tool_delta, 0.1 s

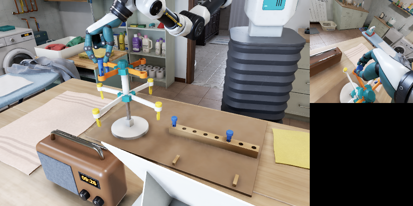R -178 224 692, -6 97 -22, -100 -6 0, 14, tips 15 32 124, 24 60 126, 6 62 125, -10 42 56, -22 42 51. Base. Camera 553, -2 49 87, 100 4 0

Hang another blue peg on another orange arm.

R499500506499502500486t501513495i498492497m500493497r500500500l500500500 B500500500
